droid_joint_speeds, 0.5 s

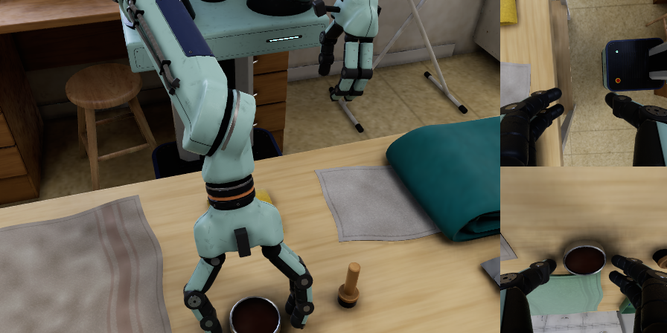R joints -5 73 1 36 -40 57 -88, 915 -153 26, 42 4 -91, 6 100 7, 91, tips 0 -58 176, 15 56 178, -15 56 178. L joints 34 35 57 119 -65 64 35, 490 134 103, 0 -19 -98, -100 0 0, 71, tips 0 48 177, 15 -46 178, -15 -46 178. Torso joints 497. Camera 1260 -251 630, -72 19 -67, 27 96 0

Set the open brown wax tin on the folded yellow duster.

[0.01, -0.02, 0.01, 0.04, 0.01, -0.04, 0.02, 0.46, 0.000, 0.012, 0.000, 0.000, -0.020, 0.000, 0.000, 0.000, 0.000, 0.00, 0.00, 0.00, 0.00, 0.00, 0.00, 0.00, 0.53, 0.000, 0.000, 0.000, 0.000, 0.000, 0.000, 0.000, 0.000, 0.000, 0.000]
